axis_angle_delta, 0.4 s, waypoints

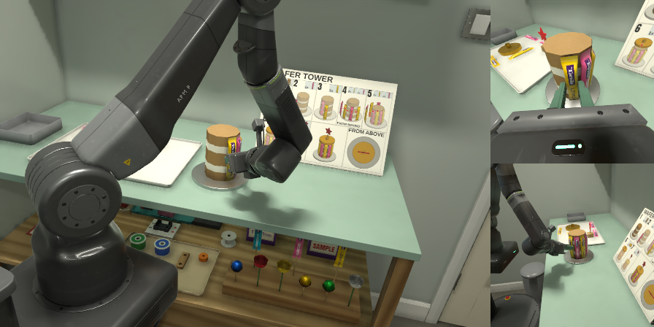R 546 -56 90, 55 72 -41, 80 -61 1, 23. Base. Camera -304 -429 561, 82 33 -46, 41 -91 9

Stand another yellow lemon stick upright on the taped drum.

position: 0.4 0.6 -0.2; gripper: 1.8
base: 0.0 0.1 0.0
